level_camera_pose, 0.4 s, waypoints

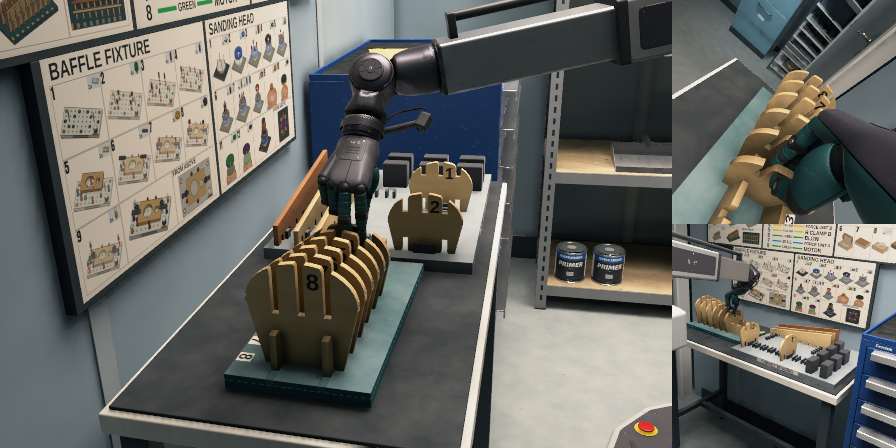R 18 390 982, -4 100 0, -33 -1 -94, 4, tips 15 38 121, 24 56 122, 6 58 122, -8 29 64, -16 31 57. Base. Camera 518, -1 36 93, 100 4 0
R505598495496600500467499406004t500500500i500500500m500500500r500500500l500500500 B500500500

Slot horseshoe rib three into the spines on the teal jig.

R505598495496600500467499406008t500497499i500502500m500502500r500499499
